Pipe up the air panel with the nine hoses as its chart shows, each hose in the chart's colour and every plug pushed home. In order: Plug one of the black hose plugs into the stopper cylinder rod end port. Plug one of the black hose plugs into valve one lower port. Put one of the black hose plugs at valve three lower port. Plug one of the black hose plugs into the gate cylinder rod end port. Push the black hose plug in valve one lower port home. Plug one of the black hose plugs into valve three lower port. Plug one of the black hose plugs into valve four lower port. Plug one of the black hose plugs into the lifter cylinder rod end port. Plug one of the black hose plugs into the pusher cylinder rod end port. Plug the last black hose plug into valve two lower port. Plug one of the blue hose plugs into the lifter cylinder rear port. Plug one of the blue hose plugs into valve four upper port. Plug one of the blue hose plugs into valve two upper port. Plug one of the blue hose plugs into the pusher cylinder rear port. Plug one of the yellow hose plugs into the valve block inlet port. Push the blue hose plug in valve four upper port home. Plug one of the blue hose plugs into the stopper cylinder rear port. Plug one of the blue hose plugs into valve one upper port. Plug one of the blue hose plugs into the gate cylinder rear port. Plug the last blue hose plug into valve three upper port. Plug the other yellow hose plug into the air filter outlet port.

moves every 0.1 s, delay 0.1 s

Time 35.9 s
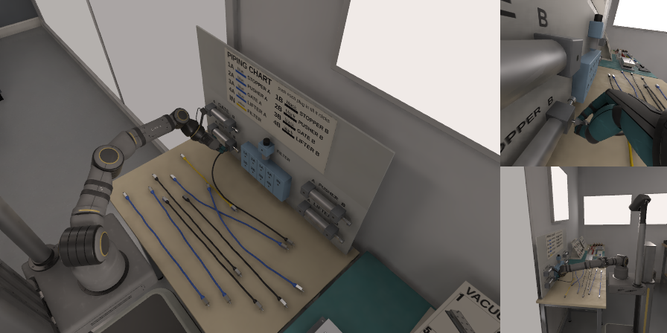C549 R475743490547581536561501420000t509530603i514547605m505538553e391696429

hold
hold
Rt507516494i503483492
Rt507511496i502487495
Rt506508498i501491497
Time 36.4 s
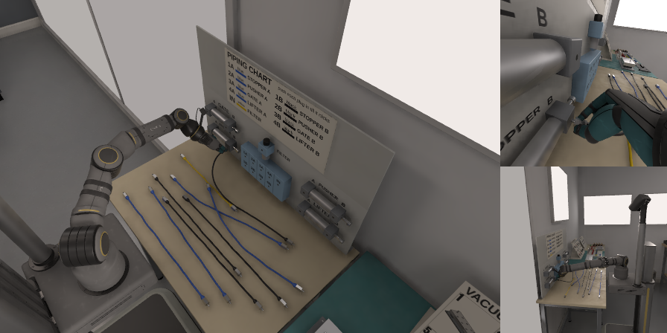C549 R475743490547581536561501421000t510530603i514547605m505538553e391696429

Rt506503499i500495498
Rt504501500i500497499m500499501
R500500499m500499502
R499500498t501502500m500499503
R498500498
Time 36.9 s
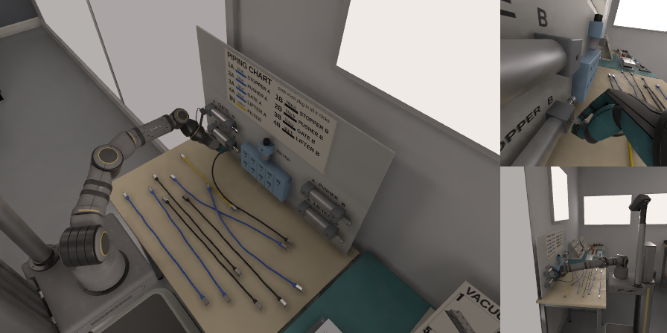C549 R474743490547581536561501421002t513528604i513548605m505537554e390696429

R498500498
R498500497t500503499m500500502
Rt499502499
Rm500500502
R499499498t498502499
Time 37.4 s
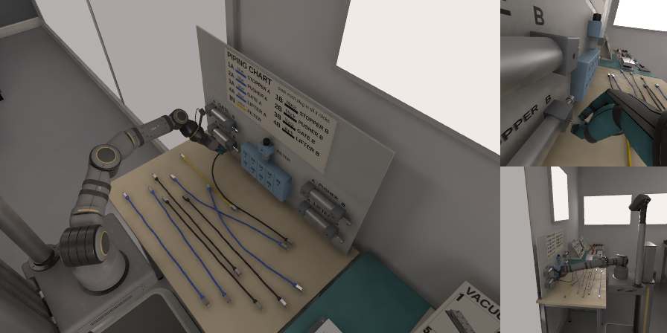C549 R474743489547581536561501421002t513528604i513548606m505537557e389695429

Ri501497499
hold
Rm500500501
Ri500497499
hold
Rt499503500i500495499
Rt499508498i501492497m500500499
Ri501491497m500500497
R500499500t500509497i502490496
